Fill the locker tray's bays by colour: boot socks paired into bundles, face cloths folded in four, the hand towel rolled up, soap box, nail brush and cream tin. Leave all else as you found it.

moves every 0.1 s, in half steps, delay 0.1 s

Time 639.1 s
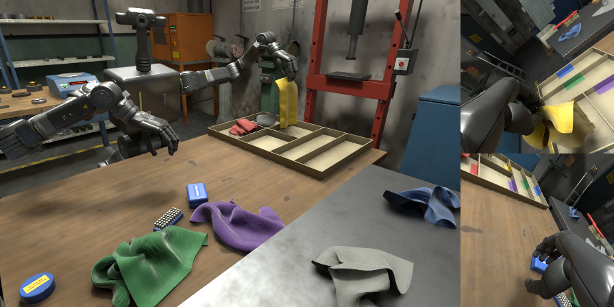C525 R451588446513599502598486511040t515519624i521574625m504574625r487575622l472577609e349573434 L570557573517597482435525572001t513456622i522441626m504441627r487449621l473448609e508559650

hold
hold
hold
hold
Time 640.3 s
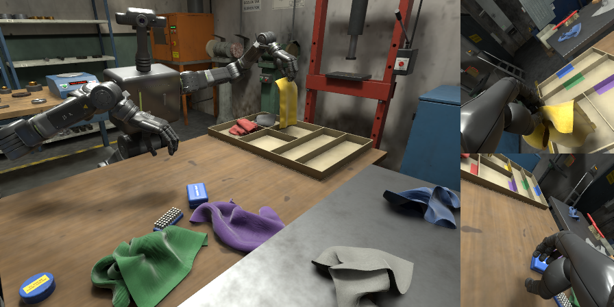C525 R451588446513599502598486511040t515519624i521574625m504574625r487575622l472577609e349573434 L570557573517597482435525572001t513456622i522441626m504441627r487449621l473448609e508559650

hold
L498512497501498502500
L498528494502498503500
L502534492505500504500
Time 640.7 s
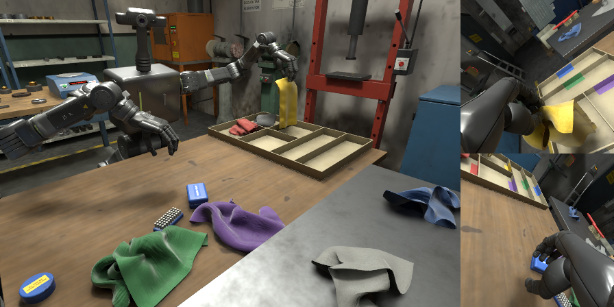C525 R451588446513599502598486511040t515519624i521574625m504574625r487575622l472577609e349573434 L570557573517597482435524572001t513456622i522441626m504441627r487449621l473448609e508559650

L503532491504500502500
L505526490504500502500
L508522487502500503500
L512518485502500503500
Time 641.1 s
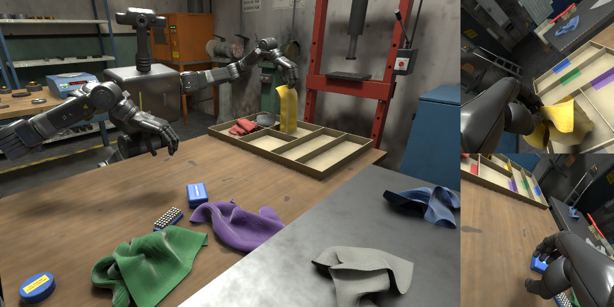C525 R451588446513599502598486511040t515519624i521574625m504574625r487575622l472577609e349573434 L571565571514598485433520572001t513456622i522441626m504441627r487449621l473448609e508560650

L512516482504500502500
L514516481504500502500
L514518481504500502500
L514520481504500502500
